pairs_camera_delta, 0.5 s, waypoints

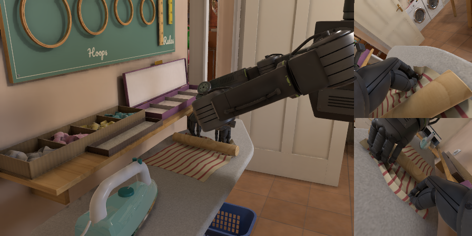R 94 73 1331, -1 96 27, -50 23 -84, 0, tips 11 43 100, 18 47 106, 0 47 105, -10 40 103, -24 41 92. L 189 107 1225, 2 94 33, -50 30 -81, 0, tips 13 -43 101, 19 -47 105, 4 -45 104, -11 -43 103, -23 -43 92. Base. Camera 1366, 0 -95 -30

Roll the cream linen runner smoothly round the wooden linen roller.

R: position x=-5 y=-9 z=-8 rotation rx=+0.9 ry=+0.4 rz=+0.1 thumb thumb_x=+8 thumb_y=+30 thumb_z=-23 index index_x=-2 index_y=-26 index_z=-14 middle middle_x=+4 middle_y=-13 middle_z=-7 ring ring_x=-1 ring_y=+1 ring_z=+0 little little_x=+0 little_y=+1 little_z=+0 | L: position x=-1 y=-7 z=-4 rotation rx=-0.5 ry=+0.1 rz=+0.2 thumb thumb_x=+2 thumb_y=-10 thumb_z=-5 index index_x=-2 index_y=+12 index_z=-5 middle middle_x=+0 middle_y=+3 middle_z=-1 ring ring_x=+0 ring_y=+1 ring_z=-1 little little_x=+0 little_y=-1 little_z=+0
